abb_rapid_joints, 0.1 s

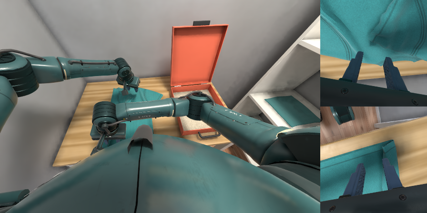R joints 59 -7 -85 95 -122 86 -82, 288 174 72, 0 24 -97, 0 97 24, 34. L joints 91 18 -115 73 80 -55 41, 603 96 70, 34 -2 -94, 34 93 10, 40. Torso joints 412. Base. Camera 103 -9 532, 60 -8 -80, -13 -99 0
T_ROB_R: MoveAbsJ [58.7,-6.8,-85.2,95.1,-122.5,86.5,-82.3], vmax, fine, tool0;
T_ROB_R: g_MoveTo 33.5;
T_ROB_L: MoveAbsJ [90.5,18.3,-114.8,73.0,79.7,-54.8,40.9], vmax, fine, tool0;
T_ROB_L: g_MoveTo 39.6;
Set_torso [412.5];
Set_base [0.0,0.0,0.0];

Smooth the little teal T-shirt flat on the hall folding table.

T_ROB_R: MoveAbsJ [59.4,-3.0,-85.5,100.1,-121.2,89.8,-81.1], vmax, fine, tool0;
T_ROB_L: MoveAbsJ [90.4,15.8,-114.3,72.9,79.5,-54.4,43.8], vmax, fine, tool0;
Set_torso [413.7];
